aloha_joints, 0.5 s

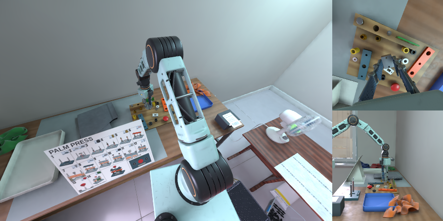R joints -10 50 5 84 -5 46 -30, 590 131 87, 0 0 -100, 73 -69 0, 33. Torso joints 405. Base. Camera -5 119 736, 62 -13 -78, -21 -98 0
[-0.176, 0.876, 0.084, 1.462, -0.094, 0.806, -0.518, 0.24, 0.405, 0.000, 0.000, 0.000]

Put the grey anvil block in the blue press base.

[-0.072, 0.695, 0.146, 1.579, -0.121, 0.878, -0.737, 0.00, 0.405, 0.000, 0.000, 0.000]
